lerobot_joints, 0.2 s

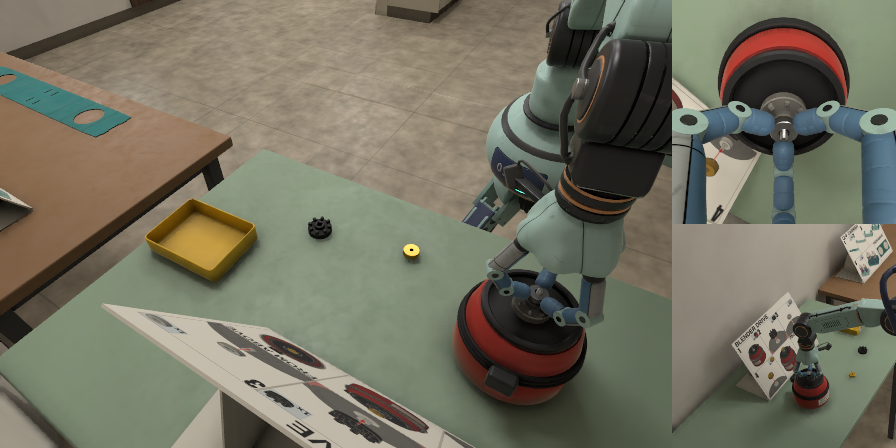R joints -33 30 77 -6 65 -102, 471 302 136, 0 0 -100, -73 68 0, 18, tips 0 -17 132, 15 8 132, -15 8 132. Torso joints 235. Camera 804 402 537, -37 -60 -71, -83 56 -4
{"j1.pos": -32.5, "j2.pos": 29.7, "j3.pos": 77.3, "j4.pos": -5.5, "j5.pos": 64.9, "j6.pos": -102.5, "grip.pos": 12, "thumb_x.pos": 0.0, "thumb_y.pos": -16.8, "thumb_z.pos": 131.9, "index_x.pos": 14.7, "index_y.pos": 8.2, "index_z.pos": 131.9, "middle_x.pos": -14.6, "middle_y.pos": 8.0, "middle_z.pos": 132.3, "t1.pos": 234.8}

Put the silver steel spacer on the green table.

{"j1.pos": -32.6, "j2.pos": 29.5, "j3.pos": 77.0, "j4.pos": -5.5, "j5.pos": 65.5, "j6.pos": -102.5, "grip.pos": 2, "thumb_x.pos": 0.0, "thumb_y.pos": -14.7, "thumb_z.pos": 130.8, "index_x.pos": 11.0, "index_y.pos": 6.8, "index_z.pos": 129.7, "middle_x.pos": -10.6, "middle_y.pos": 6.0, "middle_z.pos": 129.9, "t1.pos": 234.8}
